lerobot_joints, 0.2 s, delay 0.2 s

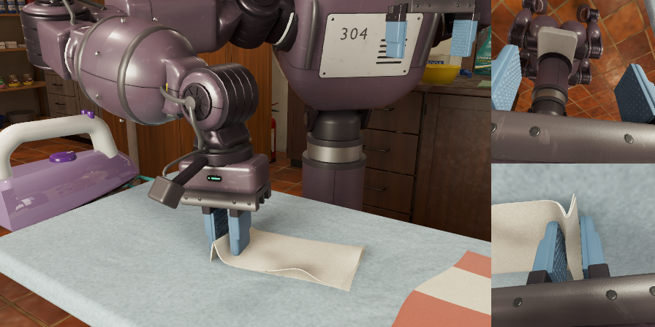R joints 63 80 -53 110 83 -77 76, 599 -345 892, 3 4 -100, -52 -85 -5, 17. L joints 111 41 -64 121 -76 96 -74, 458 -25 1104, 0 0 -100, 0 -100 0, 94. Torso joints 172. Camera 1089 -403 1145, -94 15 -30, 16 99 -1
{"right_j1.pos": 62.8, "right_j2.pos": 80.3, "right_j3.pos": -53.5, "right_j4.pos": 110.2, "right_j5.pos": 82.9, "right_j6.pos": -77.1, "right_j7.pos": 76.1, "right_grip.pos": 18, "left_j1.pos": 111.4, "left_j2.pos": 41.1, "left_j3.pos": -64.0, "left_j4.pos": 120.9, "left_j5.pos": -76.4, "left_j6.pos": 95.6, "left_j7.pos": -74.5, "left_grip.pos": 100, "t1.pos": 171.7}

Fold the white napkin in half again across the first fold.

{"right_j1.pos": 62.7, "right_j2.pos": 79.6, "right_j3.pos": -53.4, "right_j4.pos": 110.0, "right_j5.pos": 82.6, "right_j6.pos": -76.5, "right_j7.pos": 76.8, "right_grip.pos": 13, "left_j1.pos": 111.5, "left_j2.pos": 41.1, "left_j3.pos": -64.0, "left_j4.pos": 120.9, "left_j5.pos": -76.4, "left_j6.pos": 95.6, "left_j7.pos": -74.5, "left_grip.pos": 100, "t1.pos": 171.2}
